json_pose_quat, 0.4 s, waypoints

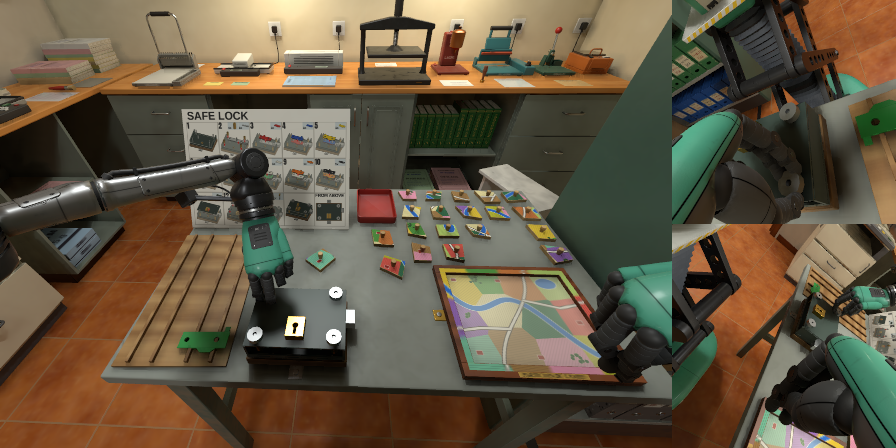R 295 -262 1002, 0 0 -100, -3 100 0, 0, tips 15 60 118, 22 45 124, 5 40 120, -11 42 59, -21 41 53. L 437 177 876, -1 0 -100, 91 41 0, 15, tips 14 -29 124, 25 -57 126, 7 -61 125, -10 -41 57, -21 -41 52. Base. Head 6 34. Camera 142 10 1304, 75 9 -66, 11 -99 -1
{"right": {"position": [0.295, -0.262, 1.002], "rotation": [0.000, -0.013, 1.000, -0.002], "gripper": 0.000, "thumb": [0.015, 0.060, 0.118], "index": [0.022, 0.045, 0.124], "middle": [0.005, 0.040, 0.120], "ring": [-0.011, 0.042, 0.059], "little": [-0.021, 0.041, 0.053]}, "left": {"position": [0.437, 0.177, 0.876], "rotation": [0.004, -0.543, -0.839, 0.000], "gripper": 0.015, "thumb": [0.014, -0.029, 0.124], "index": [0.025, -0.057, 0.126], "middle": [0.007, -0.061, 0.125], "ring": [-0.010, -0.041, 0.057], "little": [-0.021, -0.041, 0.052]}, "base": [0.000, 0.000, 0.000], "head": [0.110, 0.591]}

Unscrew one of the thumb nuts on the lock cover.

{"right": {"thumb": [0.017, 0.060, 0.118], "index": [0.021, 0.042, 0.122], "middle": [0.005, 0.043, 0.121], "ring": [-0.011, 0.041, 0.059], "little": [-0.021, 0.040, 0.053]}, "left": {"position": [0.438, 0.177, 0.876], "rotation": [0.002, -0.284, -0.959, 0.000], "gripper": 0.000, "thumb": [0.016, -0.040, 0.121], "index": [0.022, -0.049, 0.123], "middle": [0.006, -0.053, 0.122], "ring": [-0.010, -0.043, 0.055], "little": [-0.021, -0.041, 0.051]}}
